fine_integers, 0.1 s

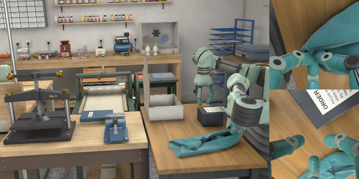R 419 -147 143, 0 0 -100, -41 91 0, 34, tips 0 -25 147, 22 13 146, -22 13 147. L 319 44 47, 0 0 -100, 91 41 0, 0, tips 0 9 144, 5 -6 142, -5 -5 143. Base. Camera 853 1266 622, -6 -96 -27, -100 7 -3
41869,-14725,14288,-6656,30693,-13,3424,0,-2489,14672,2187,1264,14637,-2180,1267,14654,31856,4385,4684,-17096,-26327,-17,0,0,918,14377,492,-616,14227,-492,-478,14290,0,0,0

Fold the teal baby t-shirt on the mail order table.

41873,-14729,14286,-6656,30692,-22,3415,0,-2497,14670,2201,1260,14632,-2194,1264,14650,30800,4210,4233,-17089,-26323,-4,2109,0,-1208,12988,-1766,1017,12155,1897,1140,12063,3,-2,0
